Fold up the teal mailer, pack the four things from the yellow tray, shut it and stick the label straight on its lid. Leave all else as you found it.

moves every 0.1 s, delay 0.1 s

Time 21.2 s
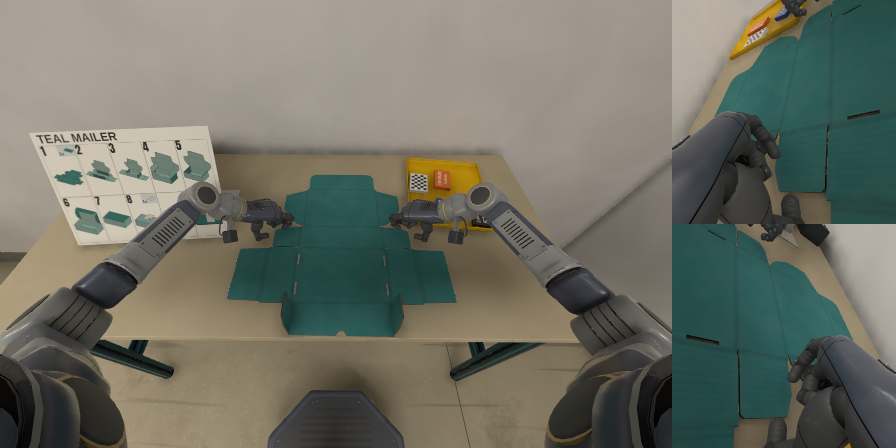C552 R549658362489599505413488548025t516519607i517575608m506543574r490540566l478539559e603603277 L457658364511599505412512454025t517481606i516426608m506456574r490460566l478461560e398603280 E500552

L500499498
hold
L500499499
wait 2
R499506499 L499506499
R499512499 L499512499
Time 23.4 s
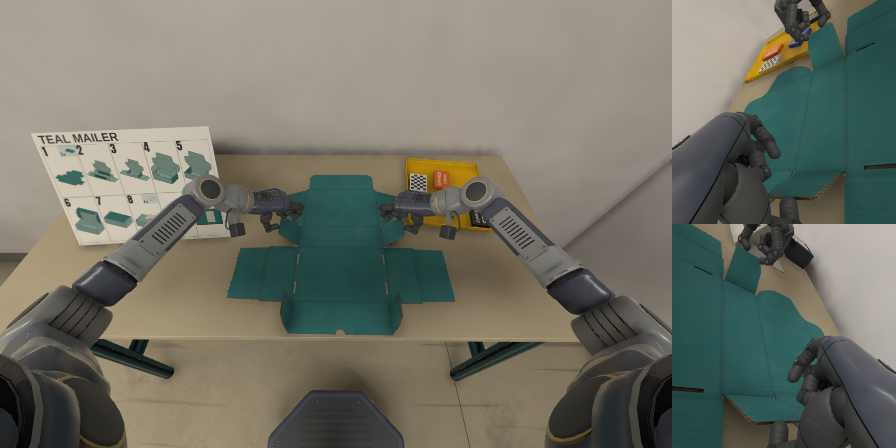C552 R538647363482598511415479547024t515520606i517575608m506543574r490540566l478539559e603603278 L468646365518598511413521455025t515480606i516426608m506456574r490460566l478461560e398603283 E500552

R463503498506500512500 L537503497506500488500t505500500e515522493
R468510497507500514500t502497501 L533510496507500486500t503503501e519529486
R473512497508500514500t500497501 L527512496508499485500t500502501e521530483
R482515497508500512500t499498501 L518515496507499487500t499502501
R489518497507500511500t499498501 L510518497506500489500t498502501
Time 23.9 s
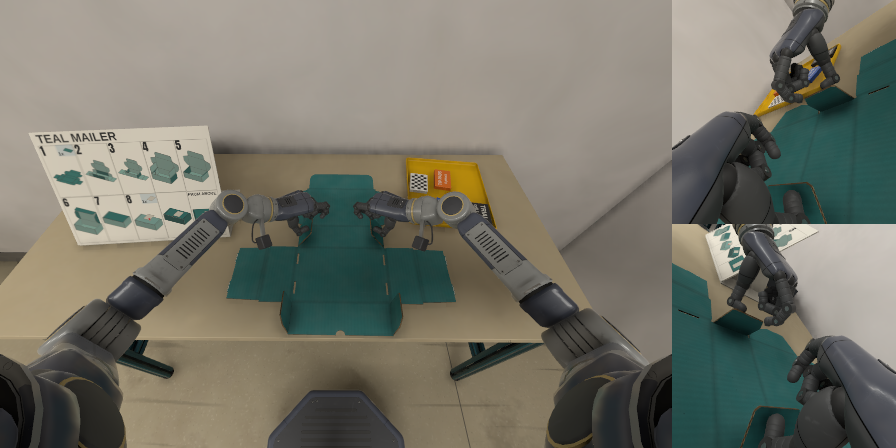C552 R519648363462590520421457544023t520521605i517575608m506543574r490540566l478539559e594613274 L487647363539590520420543459023t520479605i516426608m506456574r490460566l478461560e406613278 E500552

R495516498505500509500t499498501 L505517498505500491500t499502501
R498513499503500506500t498498501 L502513499503500494500t499501501
R500507500502500503500 L500506499502500497500t499501501
R500501499t498499500 L499500499t498501501
R501491499498500497500 L499492499499500503500
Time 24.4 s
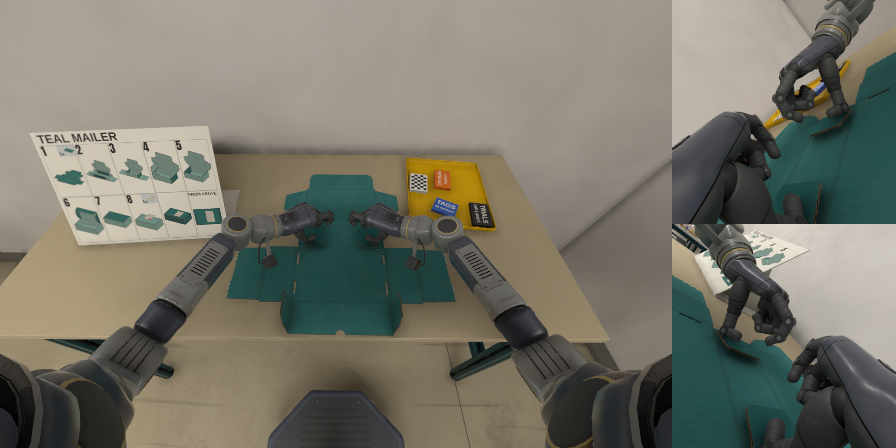C552 R516655363450582528428443540025t518519607i517575608m506543574r490540566l478539559e586622268 L490654363551582526427557463025t519481607i516426608m506456574r490460566l478461560e415622272 E500552

R502482499496500494500e518484511 L498483500497500507500
R506474500496500492500 L494474500496500508500t499500500
R510470500496500492500 L490469500496500508500e477475516
R514466498496499492500 L485465499495501508500e475470518
R520465495495498490500t500501500 L479465496495502510500e476468516
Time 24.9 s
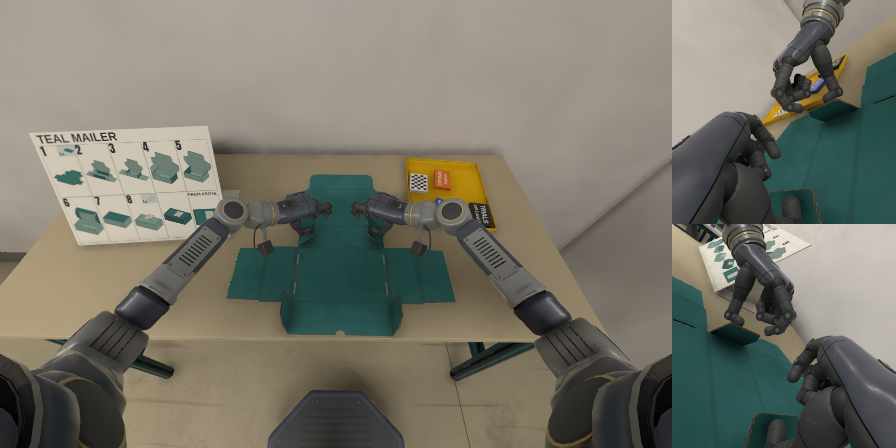C552 R519645363460589522422454543025t517519606i517575608m506543574r490540566l478539559e595614273 L487644363541589522421547460025t516481607i516426608m506456574r490460566l478461560e406614277 E500552

R533475488495494489500 L467476488496506511500t500500499e477472506
R544487480496489489500 L455488481496511511500
R550494476496487489500 L450495478496513511500
R551498474496486490500e518481491 L448499476496514511500e482483492
R550504473496486491500e516484489 L449504474496514510500e483485489
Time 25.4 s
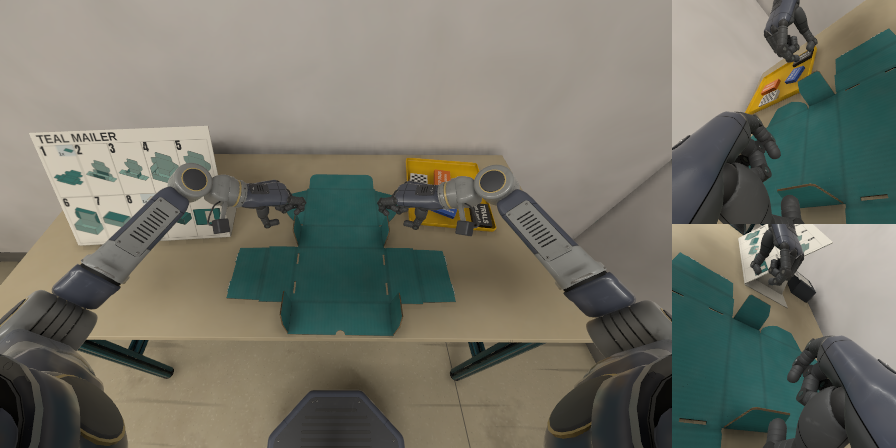C552 R539634355477597511409474534025t517519606i517575608m506543574r490540566l478539559e607600274 L466634356524597510409526469025t516481606i516426608m506456574r490460566l478461560e394600278 E500552

R548511471497487492500e513491485 L452510472497513508500e486492485
R542520467498489494500 L457519469498511505500e490501478
R536528465498492497500 L463528467499509503500e494509473
R527534470499494499500 L472535470499506501500e499513475
R519537477500495500500 L480538477499504500500e502514481
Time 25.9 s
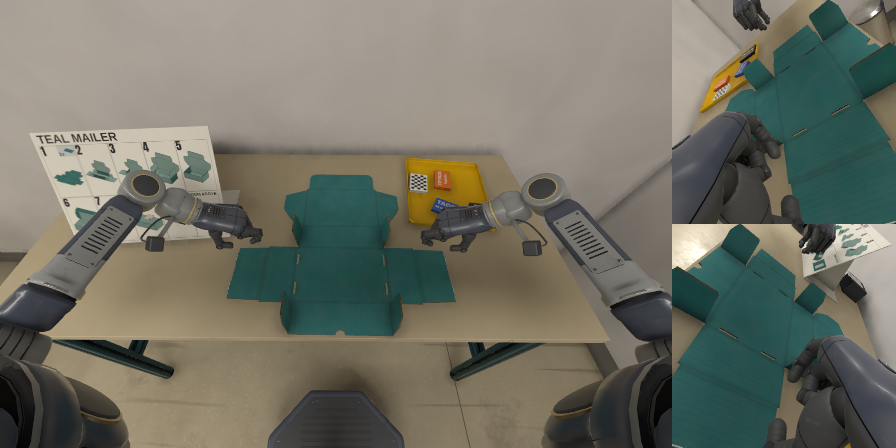C552 R564643338488599502402488515025t517519606i517575608m506543574r490540566l478539559e614598262 L441642340512599502401512489025t516481606i516426608m506456574r490460566l478461560e386599266 E500552

R511533487 L489533488500503500500e505511491
R504525496 L497525496
R500513500 L500514499
R499504499
hold
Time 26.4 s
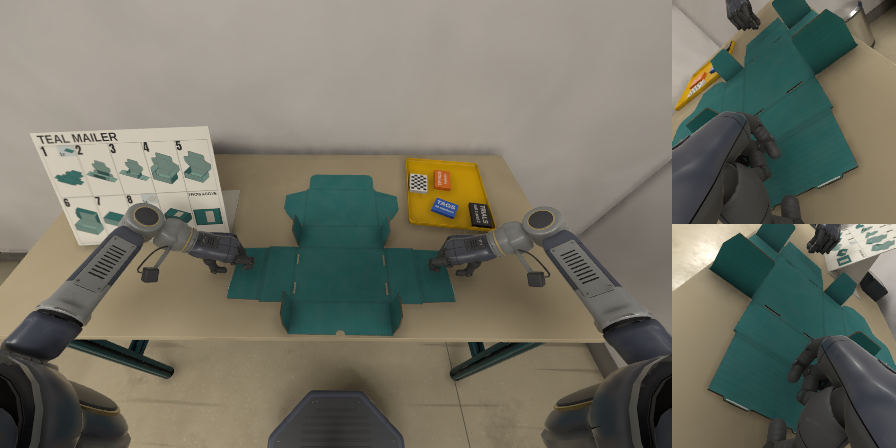C552 R570658332488599502401487511025t517519606i517575608m506543574r490540566l478539559e611603256 L435658334512599501401513493025t516481606i516426608m506456574r490460566l478461560e388604260 E500552

hold
R500506499 L499506500
R499513500 L499512501
R498513500 L500512501
R498509499 L500509500
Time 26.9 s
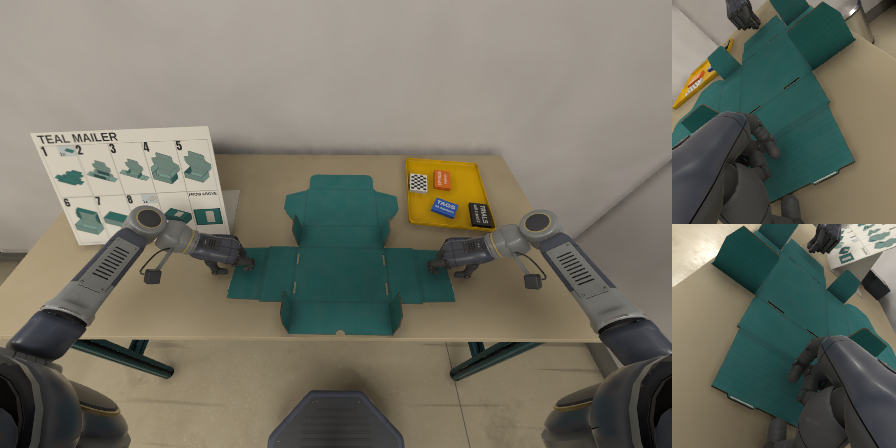C552 R569661332488599502401488511025t517519606i517575608m506543574r490540566l478539559e611605257 L435661334512599501401513493025t516481606i516426608m506456574r490460566l478461560e389605261 E500552

R496504499 L503505499
R492502499 L508502498t502500500
R491501500 L510502499
R492500500 L508501500
R495496499500500502500 L505496499499500498500t501500501
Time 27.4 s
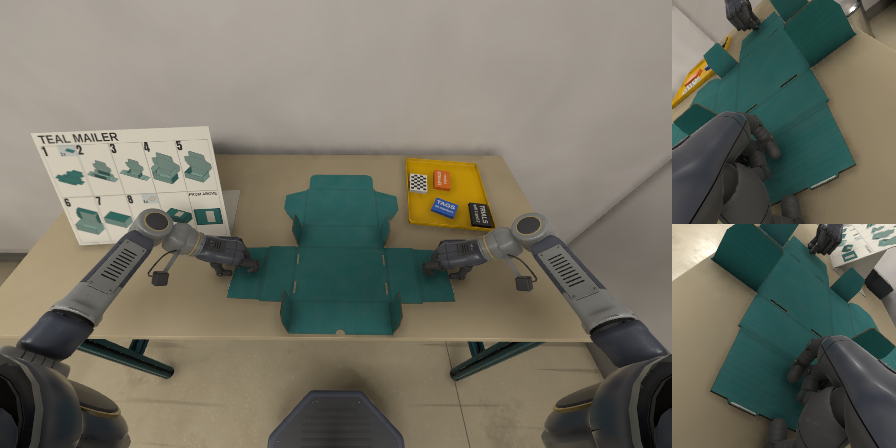C552 R567663332488599502401488511025t516519606i517575608m506543574r490540566l478539559e609606258 L437663335512599502401512493025t517481606i516426608m506456574r490460566l478461560e390607262 E500552

R496490499500500504500 L504490498500500496500e497498500
R494481499500500504500e504496500 L506481498500500495500
R491475498501500505500e504494500 L509475498500501495500t499497499
R484472498501499505500 L516472498501501495500t499496498
R476472498500499504500t501504498 L524472498501500496500t498495497
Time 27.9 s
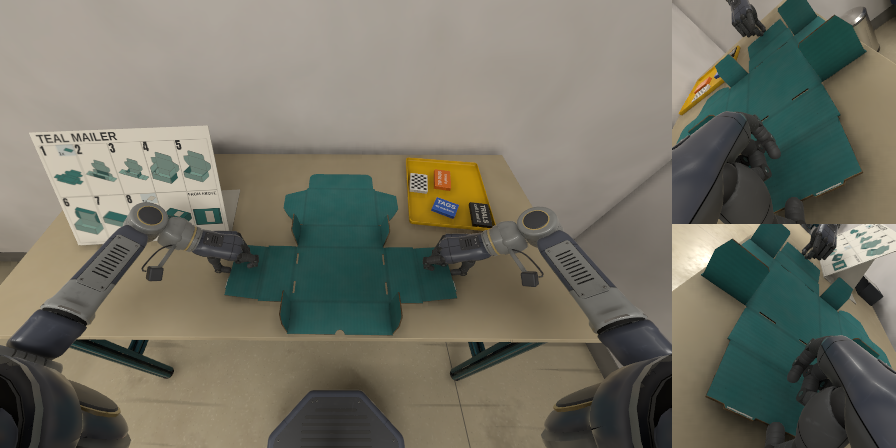C552 R565655332484599502402483511028t517516608i517575608m506543574r490540566l478539559e611604256 L439655334517599501402517493028t518484608i516426608m506456574r490460566l478461560e389605261 E500552

R466476499500500504500 L534476498500500496500t499494497
R459483500500500506500t501505498 L541483498499501494500t499494498
R455495500500499512500t502505498e488514505 L545494498500501488500e512515504
R459503500501499516500e484520500 L541503499501500484500e516521498
R483506499t502499501 L518506500
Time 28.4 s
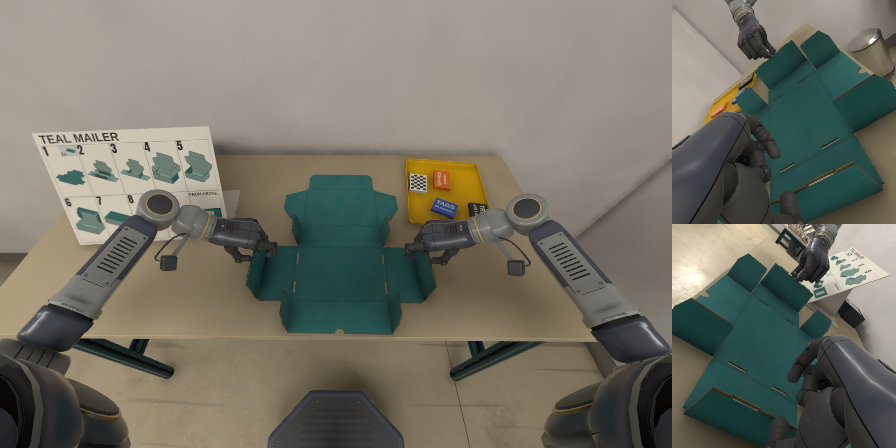C552 R548643333473596503404472510021t516523604i517575608m506543574r490540566l478539559e609606260 L456643335528596502404528494021t517477604i516426608m506456574r490460566l478461560e391607264 E500552

R507505499500499501500t502497502 L493505499500501499500t500503501
R521505497500499496500t501497502 L478504498500501504500t500502501
R526508497500499496500t499497501 L474508498500502504500t500502501
R522516497500498501500t498498501 L478515498500502499500
R515522498500497506500e496505501 L485522498500502494500t500501501
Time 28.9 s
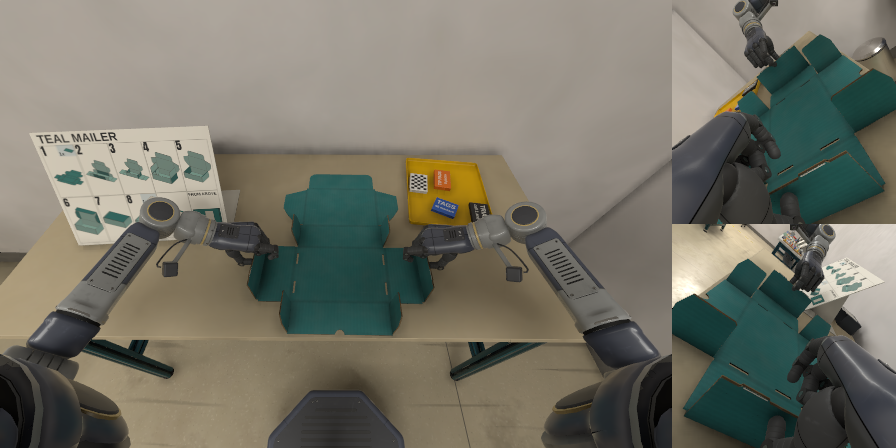C552 R551647332469595503405469509024t518520606i517575608m506543574r490540566l478539559e608608257 L453647334531595502405531496024t517479606i516426608m506456574r490460566l478461560e392608262 E500552

R508524498500498507500t499499500e493507502 L492525498500502493500t500501501e507508501
R503523498500499506500t499500500e491508503 L497523498500502494500e507506503
R499519498501499503500e493506503 L501519498
R496513499t500504500i500496500 L504513499t500496500i500504500
R497506499500500500500t501504500i501495500 L504506499500500500500i500505500
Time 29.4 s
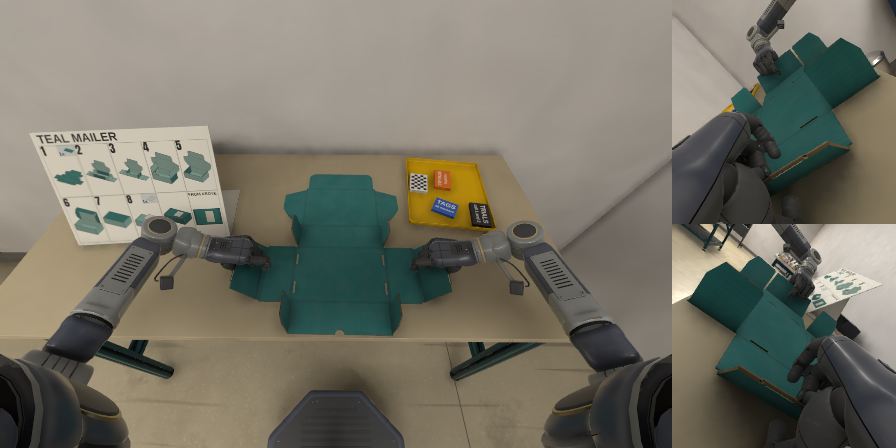C552 R554659331460591502409459505025t516519606i517575608m506543574r490540566l478539559e604612257 L450659333541591501409541498025t517481607i516426608m506456574r490460566l478461560e395612261 E500552

R497506499i501495500 L503506499i501505500
Rt501499500i501495500 Lt501501499i501505500
Ri500495500 Li501505500
Ri500495500 Li500505500
Ri500495500 Lt500501500i500505500
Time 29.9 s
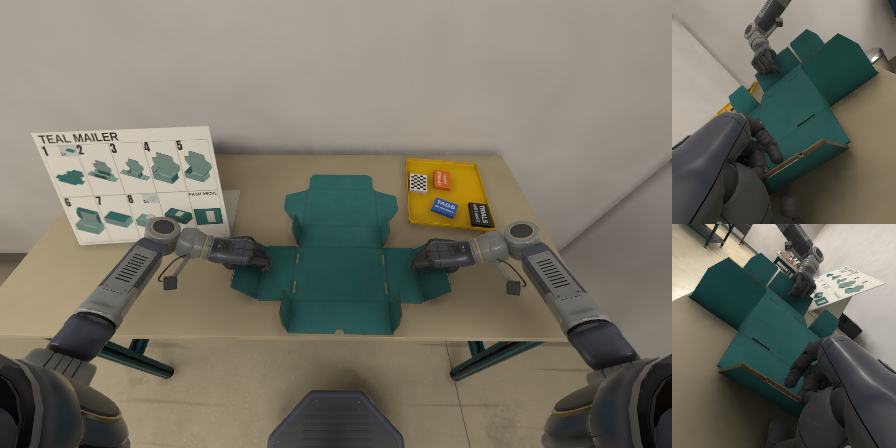C552 R554660332461592503408461505021t516519607i518567608m506543574r490540566l478539559e604612259 L450660334539592501408539499021t516480606i518433608m506457574r490460566l478461560e396612263 E500552

Ri500495500 Lt500501501i500505500
Ri500495500 Li500505500
Ri500495500 Li500505500
Ri501495500 Lt500501500i501505500
Ri501495500 Li501505500
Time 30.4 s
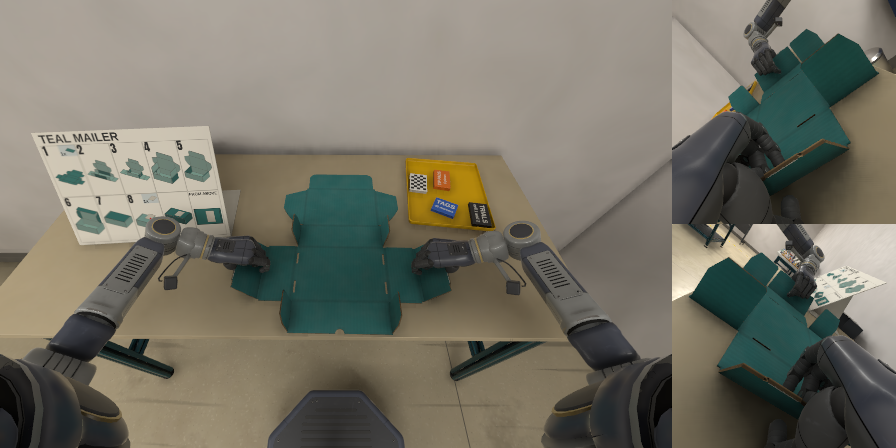C552 R554660332461592503408461505018t516519607i518560608m506543574r490540566l478539559e604612259 L450659334539592501408539499018t516481607i518440608m506457574r490460566l478461560e396612263 E500552

Ri501495500 Li501505500
Ri500495500 Li500505500
Rt500503499i500498498 Lt500499500i500502499
Rt500505499i500498498m500500498r500500499l500500499 Lt500496500i500502498m500500499r500500498l501500499
Rt501506499i501497498m500500497r500500498l501500498 Lt501496500i501503498m500500498l501500498
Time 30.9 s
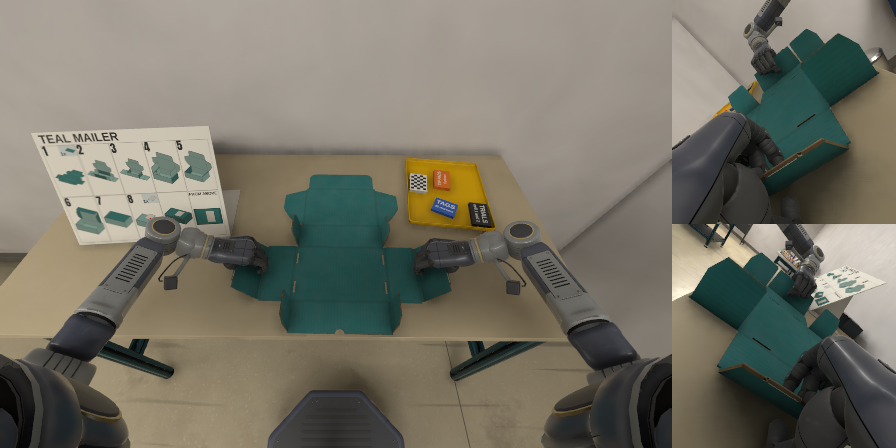C552 R554660332461592503408461505014t516519607i519553608m506543574r490540566l478539559e604612259 L450660334539592501408539499014t516481606i519447608m506457574r490460566l478461560e396612263 E500552

Rt501505499r500500497 Lt501495499m500500497r500500498
Rt501505499i501496499m500500498l500500498 Lt501495499i501504499r500500498l500500498
Rt501505499i500496499m500500498r500501498 Lt500495499i500504499m500500498r500499498
Rt501503500 Lt501495499i501505498r500499498l500499498
Rt501502500i500497499 Lt501495499i501505498m500500499
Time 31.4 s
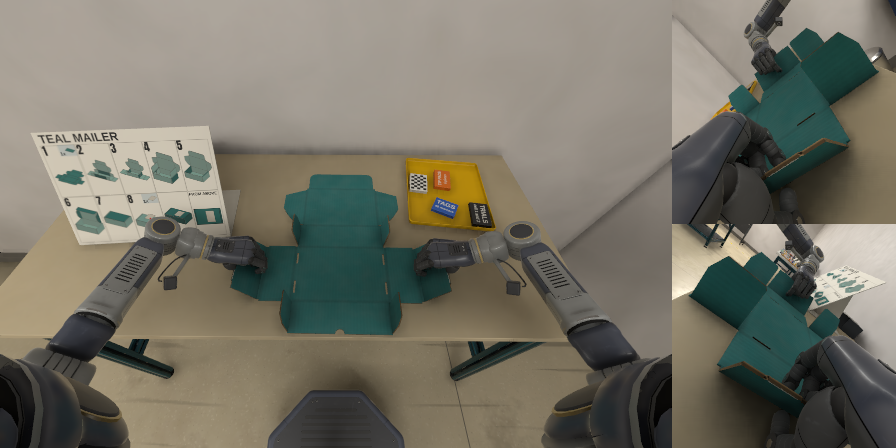C552 R554660332461592503408461505003t517528605i520549606m506543571r490540563l478539557e604612259 L450660334539592501408539499005t517474606i520451606m506457571r490460563l479461557e396612263 E500552

R498502499 L502503498
R498497499500500499500m500500501 L501497498500500501500t500499501
R497489499500500496500 L502490498500500504500
R494482499500500494500t500502500i501496499 L505482499500500506500t500498500i498505497
R492478498500500492500t500504500 L508478498500500508500t501496498
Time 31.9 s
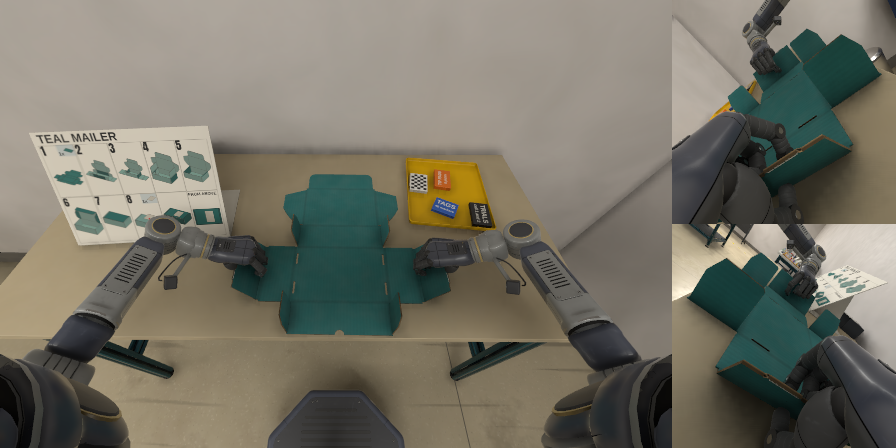C552 R553658331463593502407463505001t517529605i520547605m507543570r490541562l478539557e605611257 L451658333538593501407538498000t517471606i523453606m506457570r490459562l479460556e395612261 E500552

R487476498499500487500t500505499i500497499m500500499e512483508 L513476498500500512500t501494498i500504498e488482510
R481475499499500484500t500505498i500497498l501500499e513478516 L519475498500500516500t500494497m500500499
R474477500499500483500t500506497i500496497r500500499e510476524 L526476499500500517500t500493496r500500499
R468480500499501483500t500506496i500495496m500500499e505476531 L532480499499500517500i501505496
R464486500499501486500t500507496l500500499e499479535 L536486499499499515500t500493495m500500499l500501499
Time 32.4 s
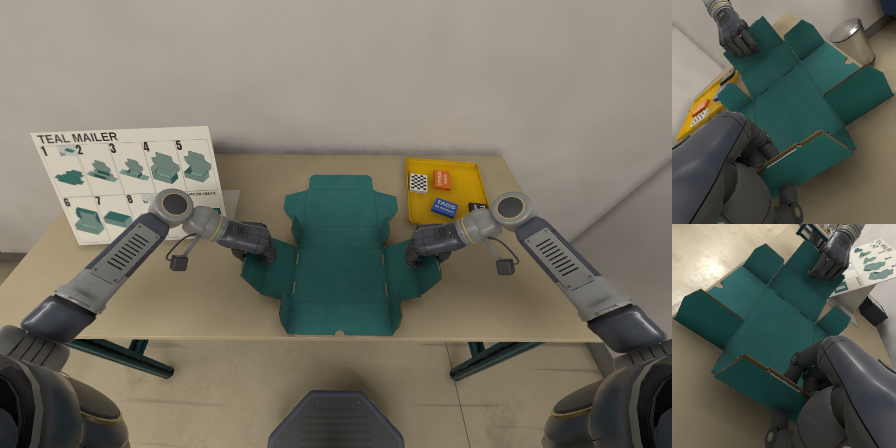C552 R546644332492600501400492505000t518531607i520545605m507543570r490541562l479540556e611598268 L458644334509600501400509499000t518469608i520455605m506457569r490458561l479459555e389598273 E500552

R462493500499500489500t500507495i501495496r500500499 L538493499499499511500t500492494i501506496r500500499
R463501500499500491500i501494496m500501499 L537500499499500508500
R470507500498501494500t500507495r500500499 L529507499499500506500t500492495i501507496m500499499
R501510499499501497500 L499510499499499504500
R532511499t500508495i501491496m500500499l500500499e512502480 L468511500t500491494i501509495m500500499r500501499l500500499
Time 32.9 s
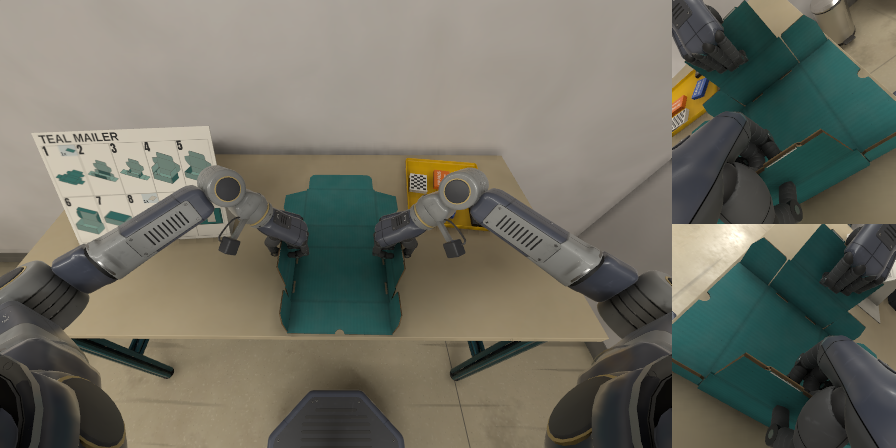C552 R530639333510600500401510505000t518533606i520547604m507544568r490542561l479540555e607592283 L474639334491600501400491500000t518467607i520453604m506456568r490458560l479460554e394592288 E500552

R541516498e514504474 L459516500
R533519498t500506496i501492497r500500499 L468519500t500493495i501508496m500500499r500500499
R517514499t500502498i500498498r500500499 L483513500t500497499i500503499m500499500l500500501
Rt500499499i500501499m500500501l500500501 Lt500501500i500499500r500500499
R499502499t500498500i500502499 Lt500502499i500498500m500500501r500501500
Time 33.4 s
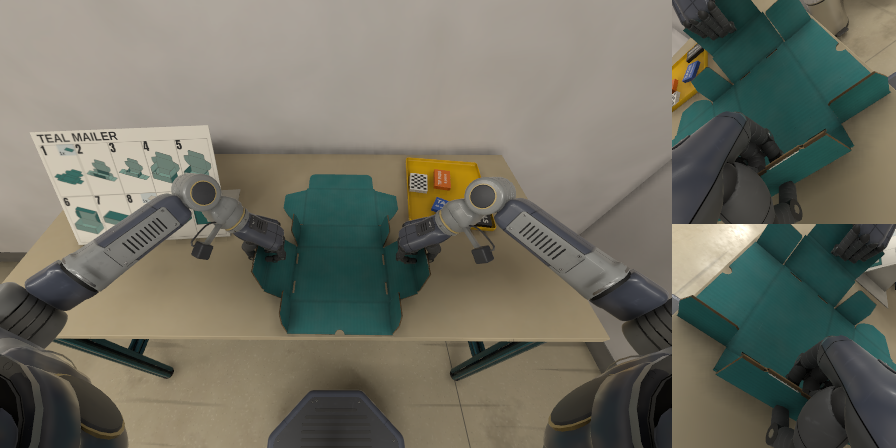C552 R546644332511599500401511505000t518532607i520547605m507544567r490543561l478540554e612593273 L458644333489599500401489499000t518468608i521453605m506456567r490458560l478460554e389594278 E500552

Rt500497500i500503500 L501502499t500504499i499497500r500501500
Rt500496500i500505501 Lt500505501i499496500
Rt499489499i498517502m500500502r500499503l500500502 Lt498511500i498482502m500501503r500500502l500500502
Rt498483499i497521502m500500504r500498503 Lt498516499i497478502m500501505r500502503l501501503
Rt498485500i497517502m500500505r500498503 Lt498515499m500500505r500502503
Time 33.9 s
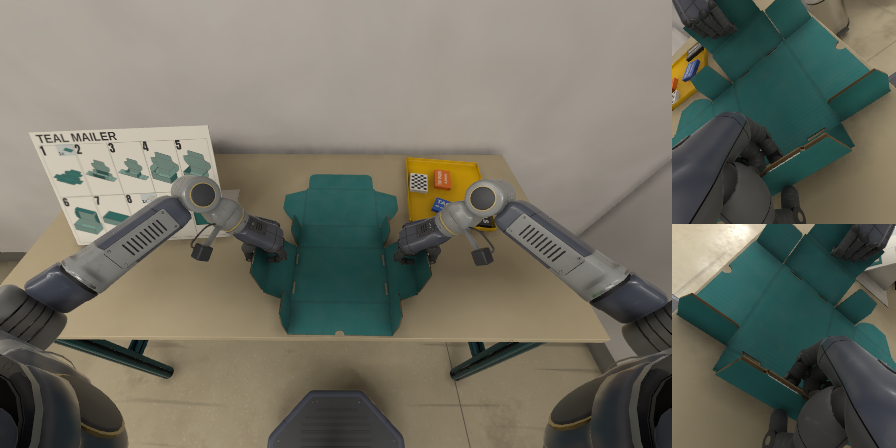C552 R545645331510599500401510505009t518526607i520555605m507544569r490542561l478540555e612593272 L459644333489599500401489499009t518475608i519446605m506456568r490458561l478460555e389594277 E500552

Rt496489499r500499503l500500502 Lt497511498i498492501r500501503l500501502
R500498499t497494498 L500499499m500500502l500500502
R500490499r500500502 L501491499r500500502e498493503
R499481499t501501498i500501500l501499501 L501480499t500501497e497488505
R498472499t502504499l501499501 L501471499t502496498e497486507
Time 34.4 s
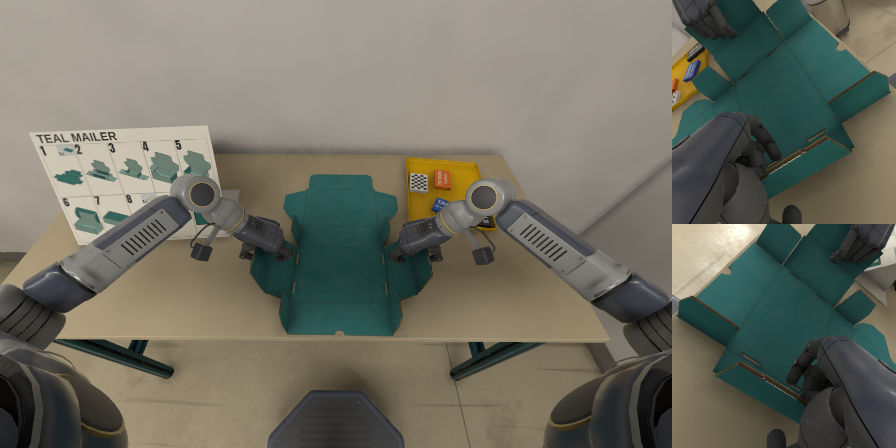C552 R545643331510599500401510505031t514512608i517572607m507544574r490540565l478540558e613593272 L459643333490599500401490499032t514489608i517428607m506457574r490460565l479461559e388593277 E500552

R497466498t502506499 L503466500t502494498e498485509
R496464493 L504465505t502495499e500482514
R494466488 L506466509
R494473486 L507472512t501498500
R495480486t501503499 L506479513t500497500
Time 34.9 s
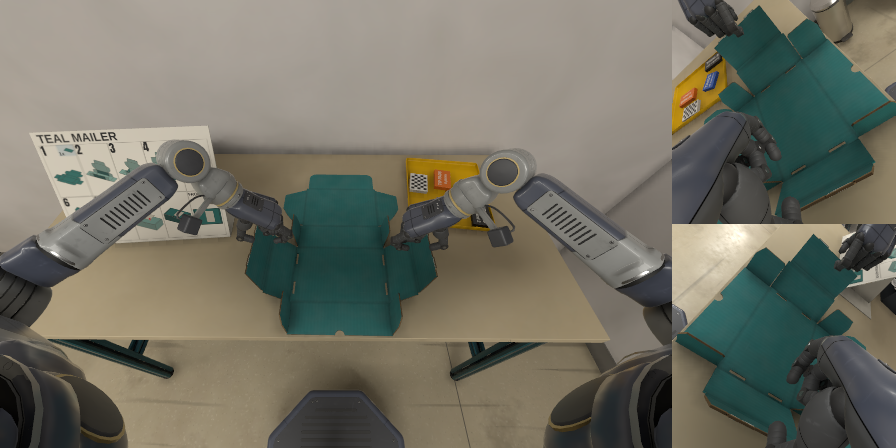C552 R543625329510599500401510505026t516518607i517573607m507544574r490540566l479539559e615585275 L461625335489599500401489499025t516482607i517428607m506457574r490460566l479461559e388584284 E500552

R497490491 L503489508t500497500
hold
Rt500501500
hold
hold
hold
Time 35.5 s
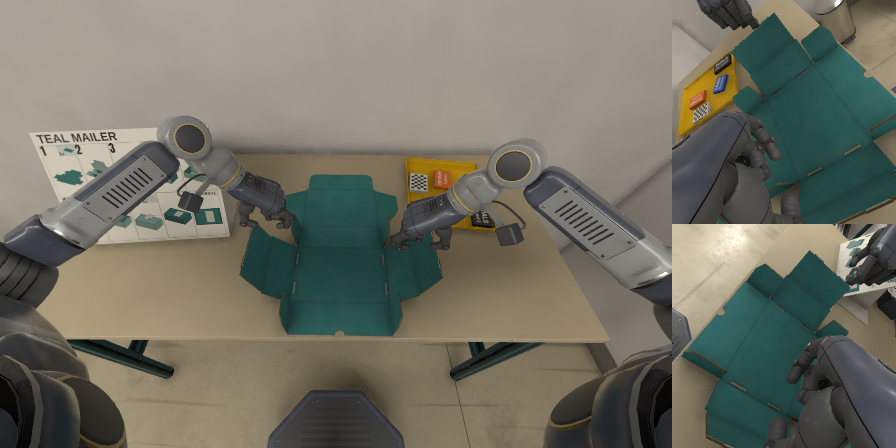C552 R542620325510599500401510505022t517521606i517573607m507544574r490540566l479539559e616583274 L462620339489599500401489499022t516479607i517428607m506457574r490460566l479461559e390581288 E500552

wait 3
Lt500500501i500498502m500500501
Lt501505509i499492511m499499512r500501505l500500501
L500500499t502515516i501480517m498489532r499499525l501502514
Lt500526515i502475513m498460546r496472551l499491538
Lt500527507i504480505m498441536r496439548l493459546
Lt498517501i504490501m500450517r498441527l491438528
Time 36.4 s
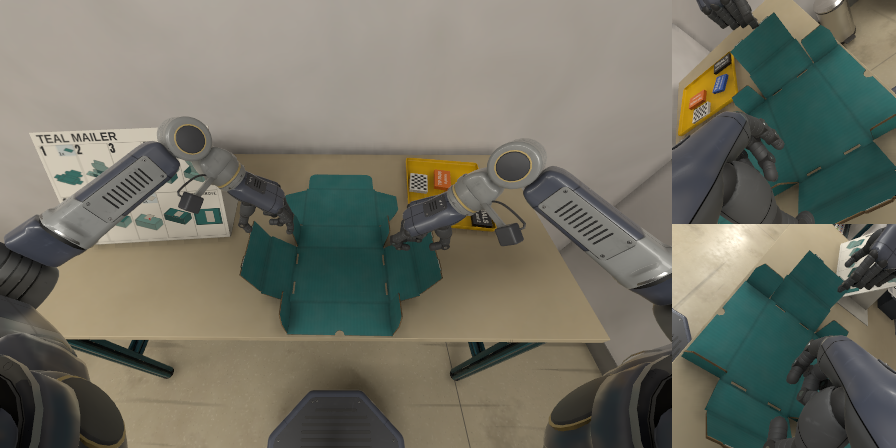C552 R542620325510599500401510505022t517521606i517573607m507544574r490540566l479539559e616583274 L462620339489599500401489499067t517500624i517403625m504433618r488449608l479459588e390581288 E500552

Lt498507499i503495500m500477502r501461504l495450506
Lt498503499i502497499m500491499r501484498l499474494
Ll501492496
Ri500500501 Li500498499m500497500r500497500l500494497
Rt501498505i499504507m499499506r500500502 Ll500497499
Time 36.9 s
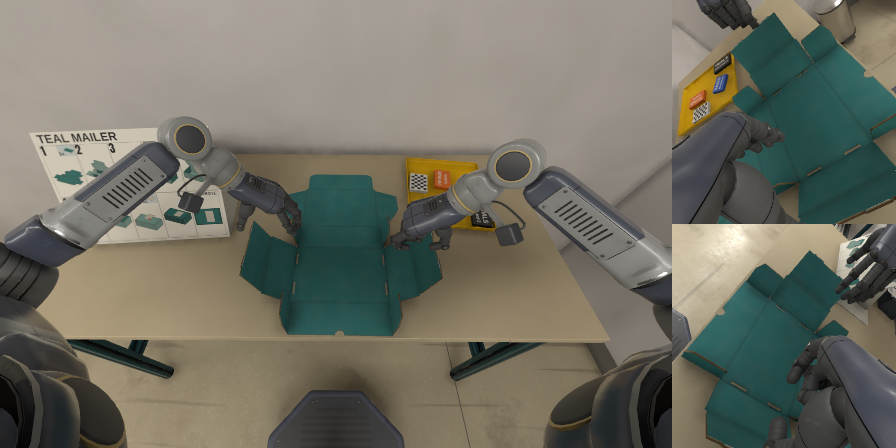C552 R542620325510599500401510505022t517521606i517573607m507544574r490540566l479539559e616583274 L462620339489599500401489499096t515512623i521398625m504394625r487394621l472399604e390581288 E500552

Rt502489514i500515515m498505524r499499515l501497507
Rt500477517i502526515m498529544r497515543l500502529 Ll500499500
Rt498473511i503524508m501553542r496548552l496528546
Rt500478503i502512502m502553526r498560537l493557537
Rt498489499i502504500m499532507r500550512l492560513
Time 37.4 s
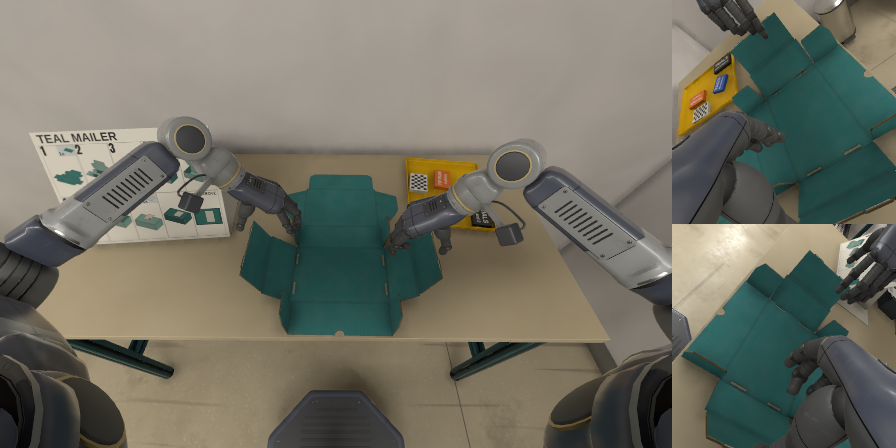C552 R542620325510599500401510505081t516495624i519602624m506581623r487569619l478552601e616583274 L462620339489599500401489499096t515513623i521398626m504394625r488393622l472397603e390581288 E500552

Ri502502500m498514500r501521500l497535497
Rm498508500r500510498l500513495
R500499498t499504501i500496501m499500500r500499499l500502499 L500500499
R497500492503500501500i500495501 L510503502500500499500
R494501483507500503500t500507501m500498500r500498500l500501500e505507482 L523507505500501498500t500498501i500498499m500502500r500502500l500501500
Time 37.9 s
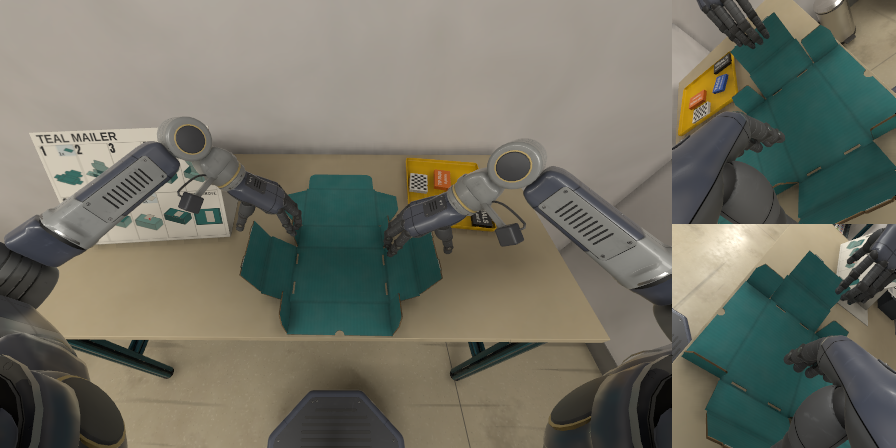C552 R542620325510599500401510505096t515490623i521603625m504603625r487603622l472601604e616583274 L463620339490599500401490498096t515513623i521398626m504394625r488393622l472397603e390581288 E500552

R492503475511499504500t500508501i500494500m500492500r500492500l500495503e507513470 L536511509500501497500l500501500
R490504468514499506500t500508500i500492500m500488500l501492504e505520460 L546514512501501495500l500499500
R489504466515499507500t500512500i500488500m500488500r500489500l501490504 L549516512501502495500e530509523
R488504466515499507500t500511500i500488500m500488500r500488500l501490503 L547518511500502496500t500499500i500497499m500502500r500502500l499498499e531507522
R489508467515498506500t500512500i500488500m500488500r500488500l500488501 L541524509500501497500t500498500e530511517
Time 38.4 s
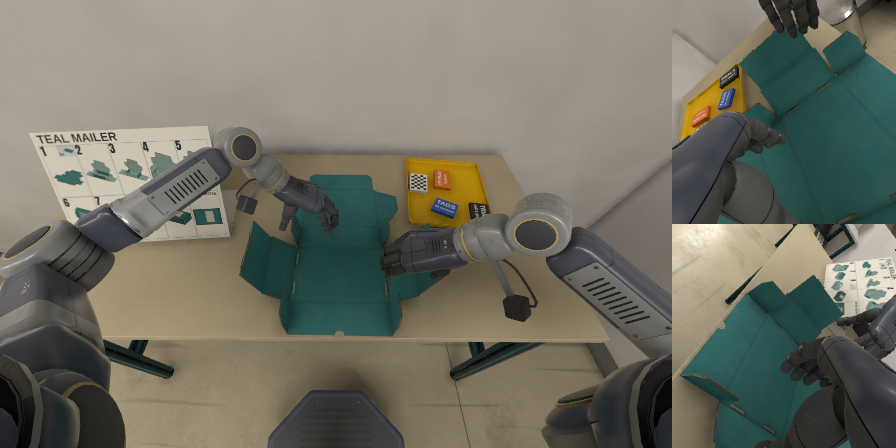C552 R536622311500597524400499505070t515504624i521590625m504589625r487591622l473590609e618592255 L485628346497600500400497501096t515510624i521401626m504395625r488395622l472397603e402585298 E500552

R490513470515498506500t500512500i500488500m500488500r500488500l499491500 L535531506501500497500e526515510
R493521482511499505500t500511500i500488500m500488500r500488500l499494499e490506445 L529535503
R499531496507500503500t500510500i500489500m500495500r500489500l499492499e501488470 L523537500
R504533504t500507500i500495500m500494500r500495500l500497500e509483492 L517534500
R505526507t500503500i500497500r500496500l500496500e511486505 L513527500
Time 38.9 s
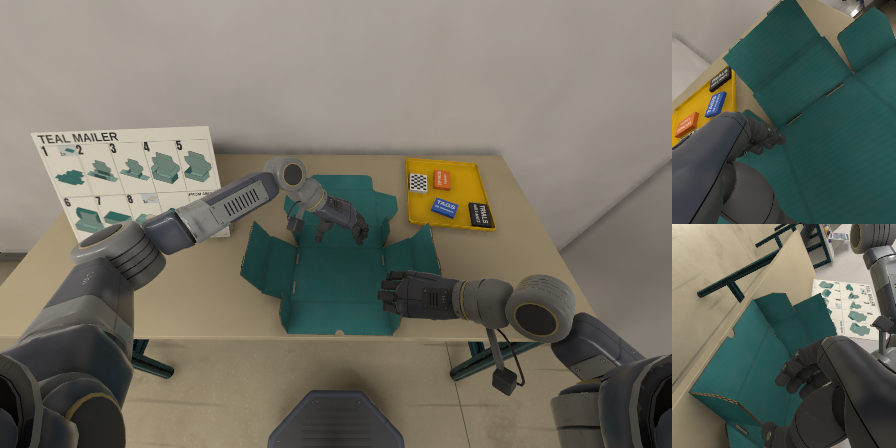C552 R532633303492589544401490502036t515521624i521571625m504573626r488572622l472575609e614598227 L503646349500600500400500502095t515508624i521401626m504397625r488397622l472398604e416592305 E500552

R503514504t501500500m500499500l500497500e507491507 L507516499
R501504500t501507498i500494499m500498499 L502505498
Rt500502500i500499500
Rt500507499i500497499m500497499
Rt499498501i500502501m500500501
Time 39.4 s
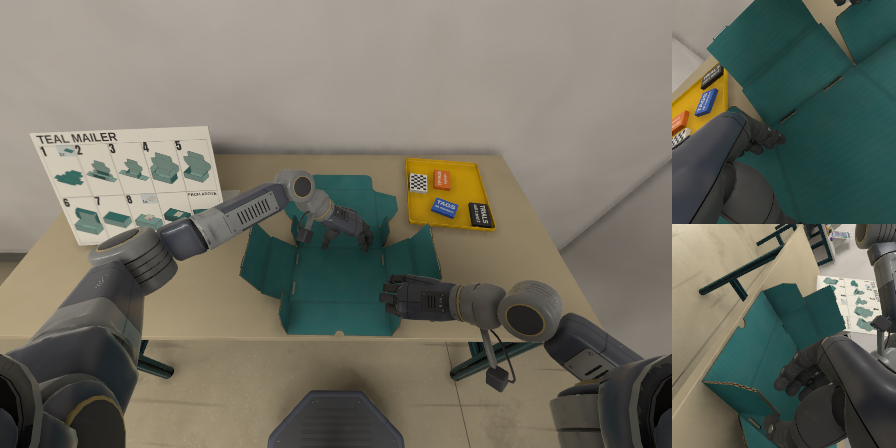C552 R534639304492589544401489502027t515526624i521567625m504569625r488569622l472572609e617594228 L506652348500600500400500502095t515508624i521401626m504397625r488397622l472398604e420596304 E500552

Rm500501501
hold
R499499500t500498500i500501500 L500498500
hold
hold
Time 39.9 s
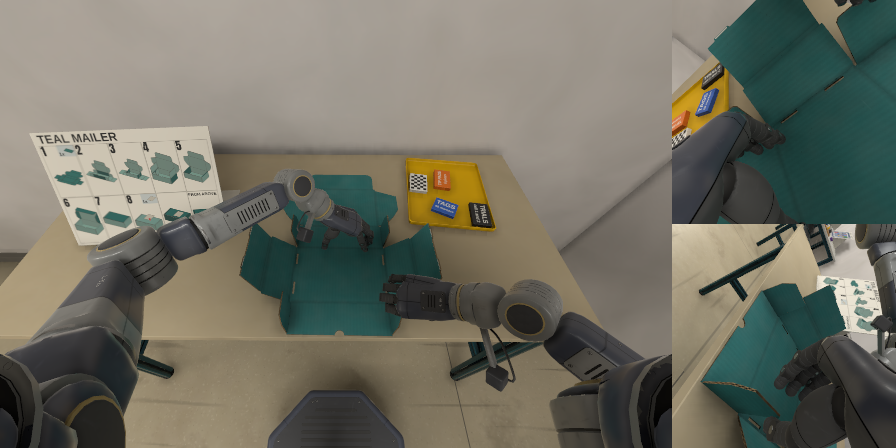C552 R533639304492589544401489502030t515525624i521569626m504569626r488569622l472572609e617594228 L506652349500600500400500502095t515508624i521400626m504397625r488397622l472398604e420596304 E500552

L499500499
hold
R499501500500500501500 L499501499
R499505502500500502500e503497504 L499503499
R499510503500500502500e505494507 L499506499
R500513505501500502500e504495508 L499509499
R500514506501500503500e501500506 L499510499
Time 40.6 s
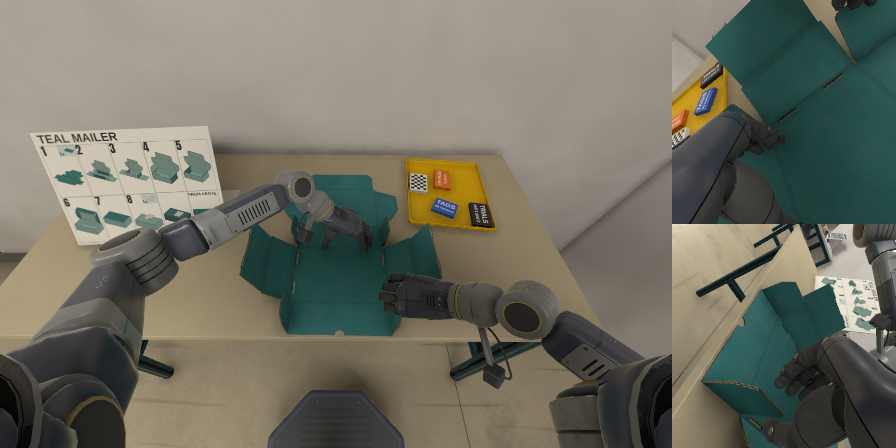C552 R533641305490589544401487502030t515524624i521569626m504569626r488569622l472572609e618593230 L506653349500600500400500502095t515508624i521400626m504397625r488397622l472398604e420596304 E500552

R500512505500500503500 L499510498
R497508502500500499500t500505500i500494500m500494500r500495500l500495500 L499510498
R492503499500499491500 L499508499
R490499500500500487500t500505500i500493500m500494500r500494500l501495500 L499506499
R495498501500501492500t500504500i500493500m500494500r500494500l501494500e499505517 L499506499m500500501
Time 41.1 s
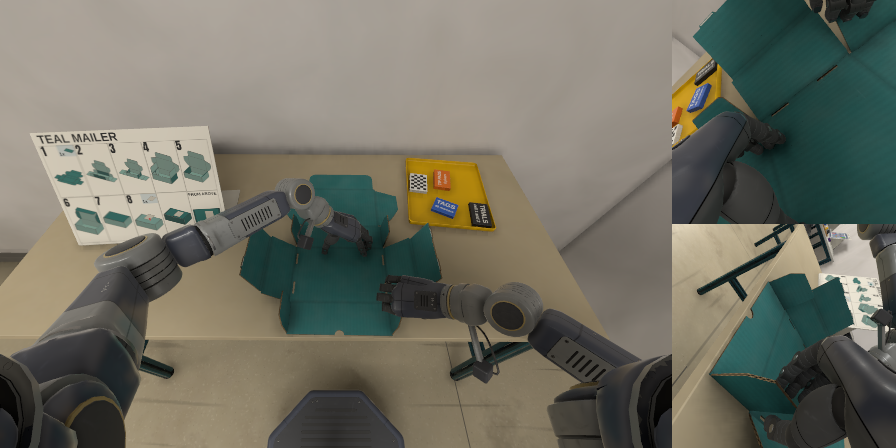C552 R532647308492589544401490501023t515527624i521565626m504565626r488566622l472568609e618594235 L506658349501600501400501502095t515508624i521400626m504397624r488397622l472398604e421599303 E500552

R499499501t500504500i500493500m500494500r500494500
Rt500504500i500493499m500494499r500494500l500495500 Li501497499
Rt500504500i500493499m500494499r500494500l500495500 Li501496499
Rt500505500i500494500m500495500r500494500l500495500
Rt500505500m500496500r500494500l500495500
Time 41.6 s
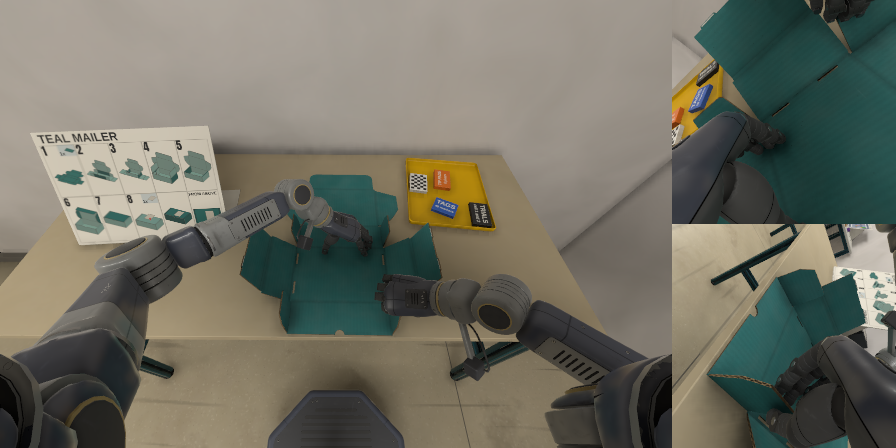C552 R531646309498590544400497502007t515533624i521555625m504556625r487557622l473560609e618595240 L506658349502600501400502502095t515509624i521399626m504398624r488397622l472398604e421599303 E500552

Rt500505500i500497500m500496500l500495500 Li499500500m499500502
R500500499t500503499i500496499m500499500r500495500l500493500
Rt502517494i499489496m500496498r500495499l500494500 Lt500499500
R500501501499500499500t504529486i498483492m500493496 Lt500497500i500501500
R498502503497500497500t505534482i498480490m501491495 Lt500496500
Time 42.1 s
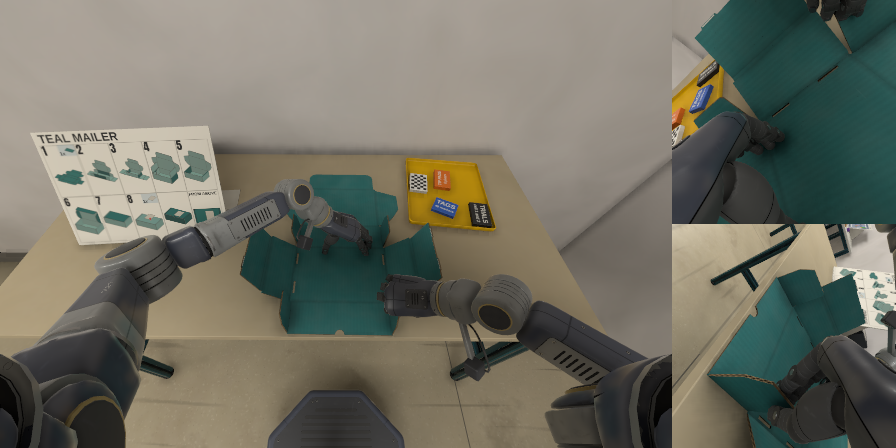C552 R531646308498590544400497502000t515537624i521551626m504552625r487549622l472551610e618595240 L506658349502600501400502502096t515509623i521397625m504398625r488397622l472398604e421599303 E500552

R498502505494500497500 Lt500496501
R499501509489500498500t504532483i497478489m501490495
R500500513485500498500
R501501516483500498500i498477489
R500502518481499497500 L499506499499501502500
